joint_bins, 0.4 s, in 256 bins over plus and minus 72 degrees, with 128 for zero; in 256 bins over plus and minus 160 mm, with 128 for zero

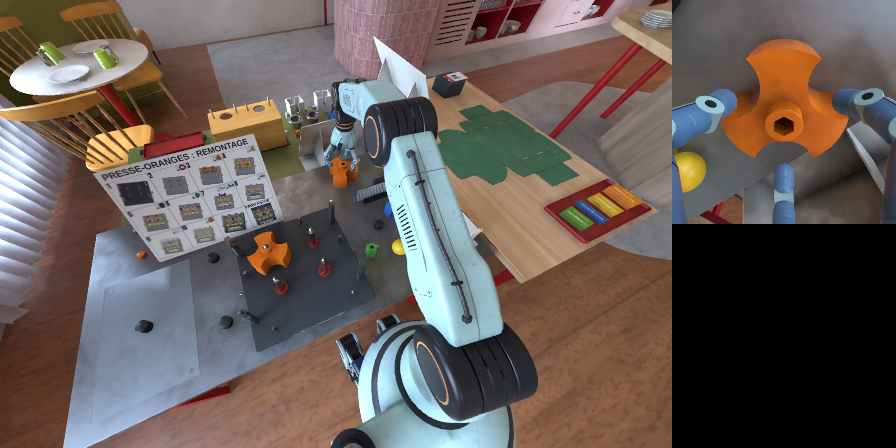R joints 9 53 53 1 66 -30, 640 -98 887, 0 0 -100, 93 37 0, 80, tips 0 -48 147, 42 24 146, -41 24 147. Torso joints 255. Base. Camera 38 183 1489, 49 -21 -85, -38 -92 0

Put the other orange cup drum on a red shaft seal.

128 131 129 128 124 127 143 128 128 128 128 128 128 128 128 128 128 128 128 128
